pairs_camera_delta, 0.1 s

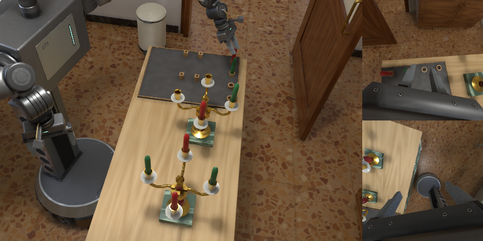R -398 79 1134, -4 61 79, -94 25 -23, 110. L 256 -340 1729, 47 72 52, -44 70 -57, 36. Base. Camera 2200, 4 -61 -79

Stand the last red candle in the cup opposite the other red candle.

R: position x=+0 y=+0 z=+0 rotation rx=+0.0 ry=+0.0 rz=-0.1 | L: position x=+12 y=-31 z=+48 rotation rx=-0.1 ry=+0.3 rz=-0.3 | base forward=+0 left=+0 turn_left=+0.0
